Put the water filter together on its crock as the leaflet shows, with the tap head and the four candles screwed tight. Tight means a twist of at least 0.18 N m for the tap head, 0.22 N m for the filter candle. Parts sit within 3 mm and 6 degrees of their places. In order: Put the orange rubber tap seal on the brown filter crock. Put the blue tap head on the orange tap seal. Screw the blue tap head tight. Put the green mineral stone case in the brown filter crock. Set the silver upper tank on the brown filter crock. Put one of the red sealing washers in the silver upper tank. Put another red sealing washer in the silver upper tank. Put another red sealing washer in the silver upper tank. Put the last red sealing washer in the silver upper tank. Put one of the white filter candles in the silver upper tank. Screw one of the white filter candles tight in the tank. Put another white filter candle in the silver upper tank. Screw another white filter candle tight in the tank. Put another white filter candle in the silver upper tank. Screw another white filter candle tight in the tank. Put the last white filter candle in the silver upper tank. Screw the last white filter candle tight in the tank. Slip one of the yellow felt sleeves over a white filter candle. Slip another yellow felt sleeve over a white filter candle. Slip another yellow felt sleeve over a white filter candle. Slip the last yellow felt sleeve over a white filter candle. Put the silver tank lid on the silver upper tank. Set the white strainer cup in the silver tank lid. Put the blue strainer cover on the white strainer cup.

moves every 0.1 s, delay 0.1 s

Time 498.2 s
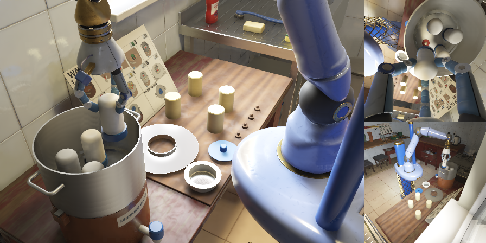C538 R462607402502600501422501562044t500471646i526515646m473516646e541533397

R501528499
R499527500
R499527500t499509497i486493495m516493494
R500525500
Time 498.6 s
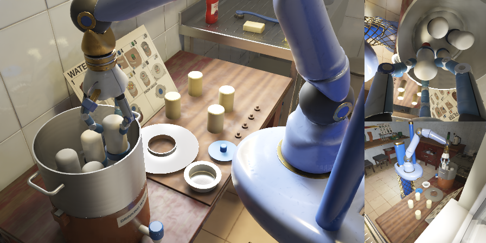C538 R462620401502600501422501562044t500471646i526515646m473516646e539534396

R501523500
R500518501
R500514501
R500510501
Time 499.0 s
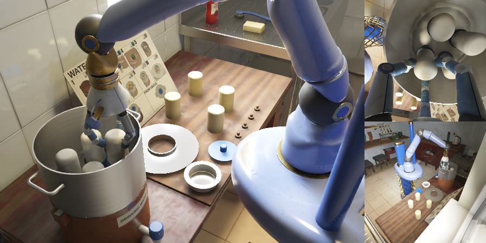C538 R462630401502600501422501562044t500471646i526515646m473516646e536536395

R500507500
R499504500
R499501501
hold
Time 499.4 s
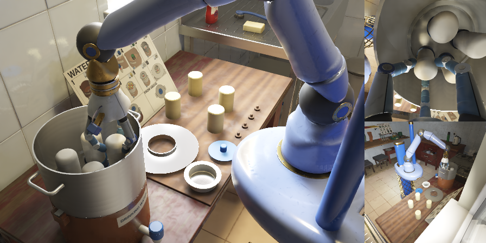C538 R462633401502600501422501562044t500471646i526515646m473516646e535537395

hold
hold
R501500499
R501501498
R501501498
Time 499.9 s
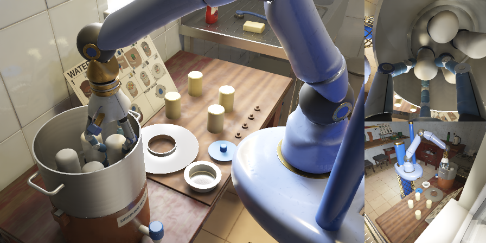C538 R462633401502600501422501562044t500471646i526515646m473516646e535537395

R500501499
R500501500
R501501501
R501502500
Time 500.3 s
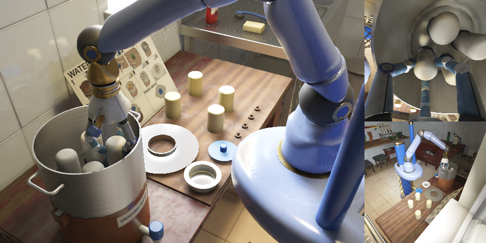C538 R462634401501600501422501562044t500471646i526515646m473516646e534537395

R501502500
R501502500500501500500
R501502500500502500500
R500502500500504500500
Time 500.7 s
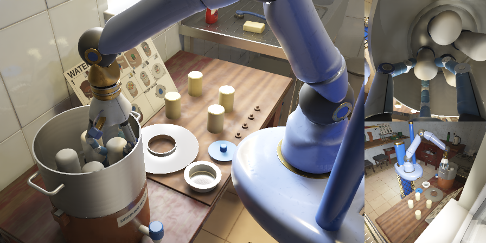C538 R462635401501600501422501563044t500471646i526515646m473516646e534537395

R500502500500506500500
R500501500500509500500
R500501500500511500500
R500501500501512500500
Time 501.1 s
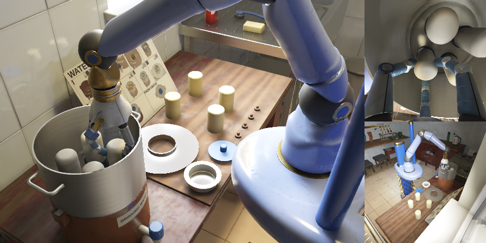C538 R462636401502600501430501571044t500471646i526515646m473516646e534538394

R500501500501513500500
R500501500500513500500
R500501500500512500500
R500501500500508500500
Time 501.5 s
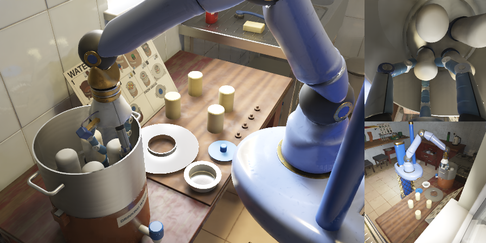C538 R462637401501600501445500583044t500471646i526515646m473516646e534538393

R500501500500505500500
hold
hold
Rt499506498i489495496m512494496
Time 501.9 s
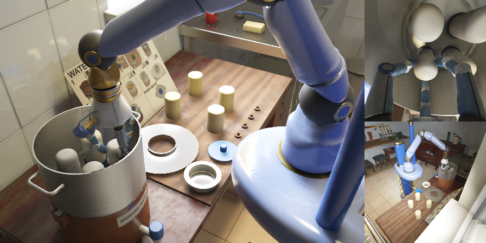C538 R462637401501600501450500587046t500471646i527515647m473517646e533538393

Rt500502500i496498499m504498499
Rt500499500i501500500m499500500
Rt500499500i501501500m499501500
Rt500498500i501501500m499501500
Rt500498500i502501500m498501500
Rt500498500
hold
Rt500498500
R500497500500495500500i500501500m500499500
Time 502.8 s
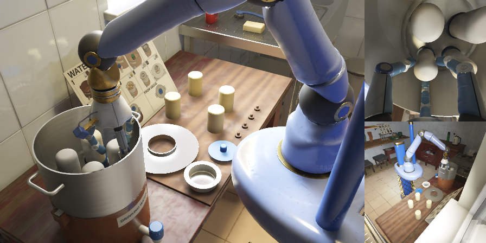C538 R462637401502600501450500587051t500468646i530516647m470518647e533538392

R501494500500489500500
R501491501499486501500t500499500
R500488501499486501500
R500486501500489500500
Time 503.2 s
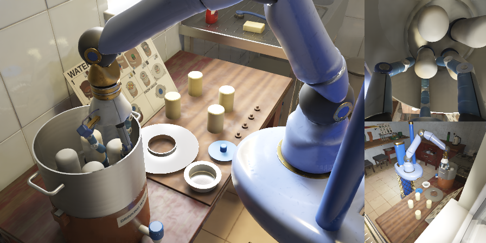C538 R462635401501600500439500579052t500466646i530517647m470517647e535537394

R500487501500491500500
R500491501500491500500
R500495501500491500500
hold
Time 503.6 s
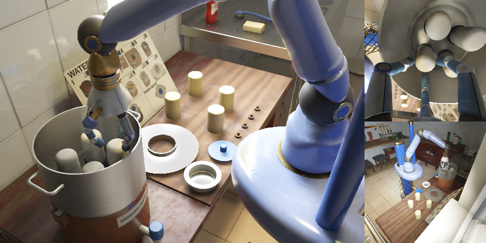C538 R462629401500600500427500568053t500466646i530517647m470517647e537536396

hold
hold
Rt500505500i495497500m505497500
Rt500511500i490494500m510495500
Rt500512500i490494500m510494500
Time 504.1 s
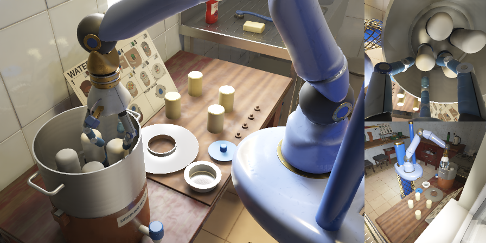C538 R462629402500600500424500565051t500467646i529517647m471517647e537536396

R500500500500499500500t500512500i489494500m511494500
Rt500502499i496498498m504498498
Rt500510495i486492493m514492493
Rt500504500i497498500m503498500
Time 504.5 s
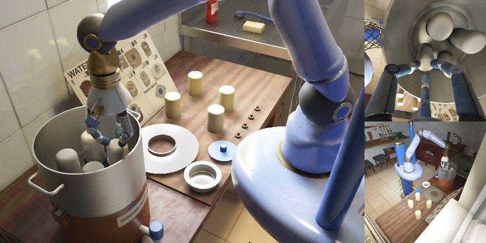C538 R462629402500600500424500565024t500480646i517510647m482510646e537536396

Rt500505499i494496498m506496498
Rt500511495i486492492m514492492
Rt500498501i503501501m497502501
Rt500503499i496498498m504498498
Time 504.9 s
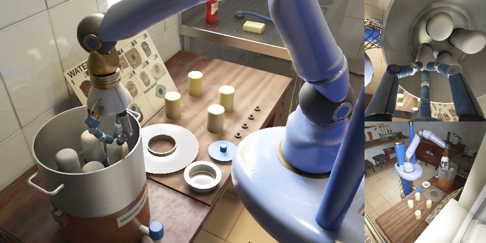C538 R462629402500600500424500565004t500488643i508504642m492505642e537536396

Rt500494504i507505505m493505505
Rt500501500i498499500m501499500
Rt500507497i491495496m509495496
R500500500500495500500t500498501i504502502m496502502e499501497
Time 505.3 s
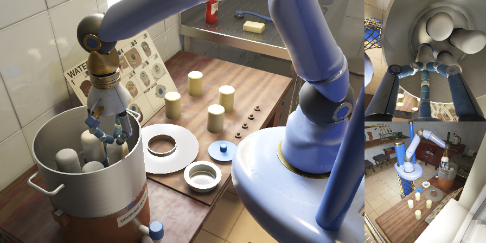C538 R462629402500600500424500565009t500486645i510506644m490506644e537536396

R500500499500484500500t500495503m494504504
R500500499500471500500
R500500501500459499500
R500500501500451499500
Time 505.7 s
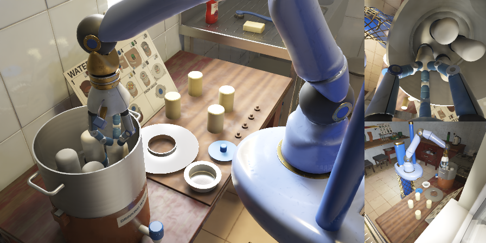C538 R462629401500600500410500545013t500485646i512507646m487507646e537536396

R500500500499450500500
R500499500499450500500
R500500500500449500500
R500500500500449500500
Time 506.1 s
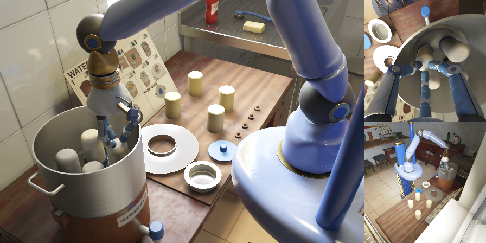C538 R462629402501600500404501471015t500484647i514508646m487508647e536535401

R501500500500449500500
R501500500500450500500e500500505
R500500501500450500500e500500504
R500499500500449500500
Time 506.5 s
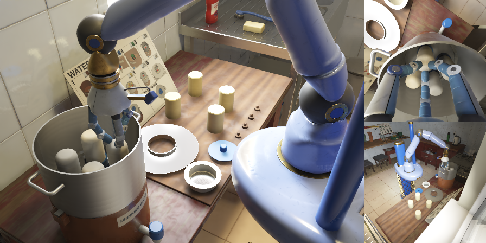C538 R462629402500600501452501412015t500484647i514508646m487508647e536535404

R500499500500449500500
R500500500500449500500
R500500500500449500500
R500499501500449500500
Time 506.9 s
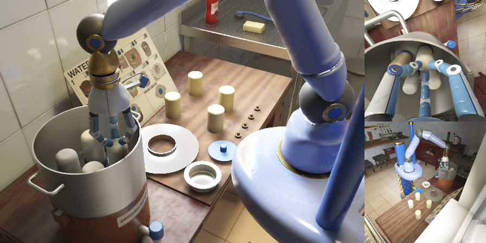C538 R462629402500600501527501404015t500484647i514508646m487508647e536535407

R501499501500449500500
R501500500500455500500
R500500500500466500500
R500499500500478500500
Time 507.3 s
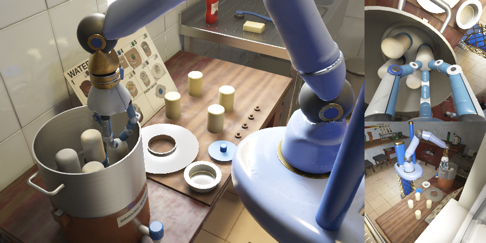C538 R462629403500600500585501448015t500484647i514508646m487508647e536535411

hold
hold
R500500500500500500500
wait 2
R500502500
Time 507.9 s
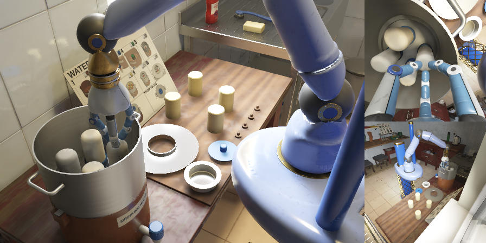C538 R461629402500600500594500465015t500484647i514508646m487508647e536535412

R500505500
R500506500
R501505500500502500500
R500505500500511500500e499501495
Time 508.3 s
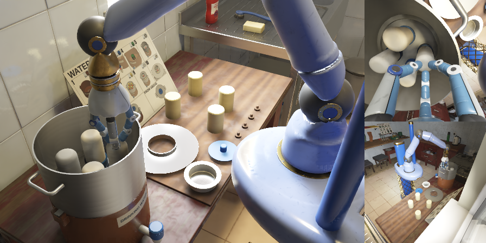C538 R461630402500600500594500465015t500484647i514507646m487508646e536535412

R500505501500523500500m499501501e499501493
R500505501500536499500i500502501e499500493
R500504501500547499500
R500504501500552500500
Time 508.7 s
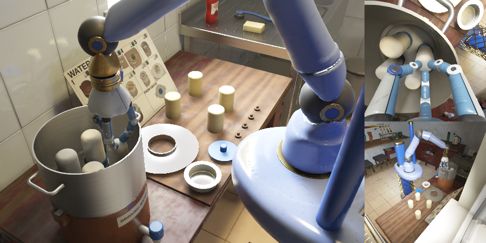C538 R462630402500600500577500437015t500484647i514506646m487508646e536535410

R501504501500553500500i500503502m498500501
R500505501501553499500
R500505500501554499500
R500506500500553500500i501503501
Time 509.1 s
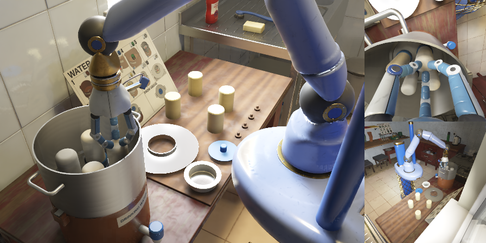C538 R462630402500600500510500401016t500484647i513507646m486509646e536535407

R500506501500553500500m499498501
R500506501500553499500i502504502e498503488
R500506501500554499500
R500506501501553499500
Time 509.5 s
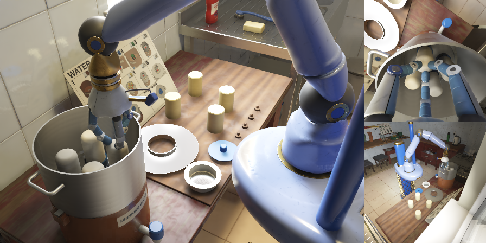C538 R462630402500600500436500423016t500484647i513507646m486509646e536535403

R501505501501553499500m499498501
R501505501500553499500
R501505501500553499500i502503501m499497501
R501505500500553499500
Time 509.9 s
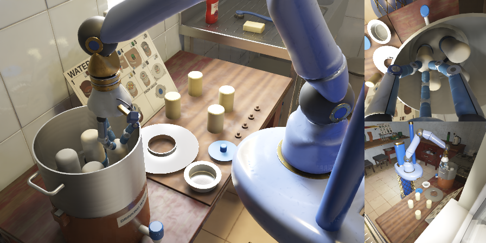C538 R462630402500600500400500492016t500484647i513508647m486509647e536536399

R501505500500553499500
R501505500500553499500m498497501e498503486
R501505499500553500500
R501505499500553500500m497497501
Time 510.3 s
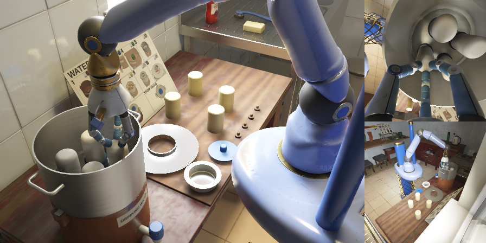C538 R462630402500600500424500565016t500484647i515509647m487508646e536536395

R501505499500553499500
R500505499500553499500
R500505499500553500500i500502501
R501505499500554500500m496498501
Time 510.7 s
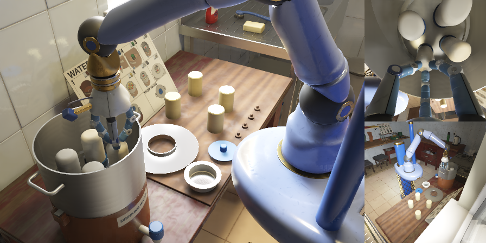C538 R461630402500600500493500600016t500484647i515509646m487508646e536537390

R500505499500553500500e497506484
R500504499500553500500i500502502e497507483
R500504499500551500500e497507485
R500504500500542500500
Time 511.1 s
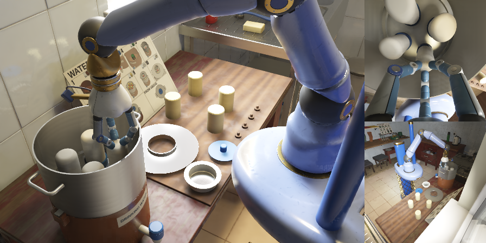C538 R461630402500600500567500574016t500484647i514509647m486507646e536539384

R500504499500530500500i500502501
R499504499500516500500m498500501
R499504499499506499500
Ri501503501m498500501
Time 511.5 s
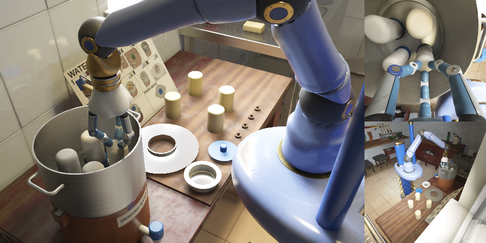C538 R461630402500600500593500536016t500484647i513508647m485507647e535541380

Rm499500501
R500504499m499500501
R500502500
R501500500i501502501m499501501
R500498500i501502501
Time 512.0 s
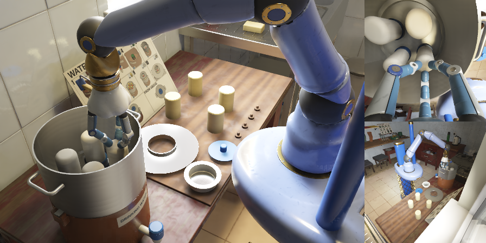C538 R461630402500600500593500536016t500484647i514508647m485507647e535541381

R500497500500498501500m500501500
R500497500500489501500i500499500m501500499
R500499500500478500500i500499499
R500500500500464500500i499498499
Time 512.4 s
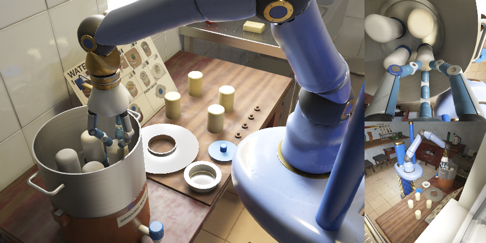C538 R461630402500600500591500542018t500484647i514510648m485508647e536540381

R500500500500453500500
R500499500500448500500
R500499500500449500500
R500500500500449500500e501497509
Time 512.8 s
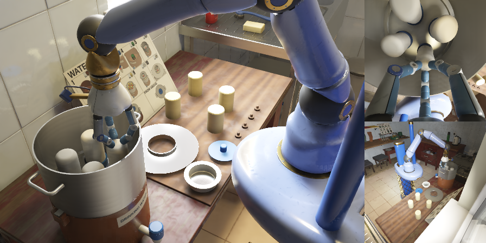C538 R461629402500600500546500589016t500484647i514508647m486508647e536538387

R501500500499448500500
R501500500499447500500
R500499500500448500500
R500499499500449500500
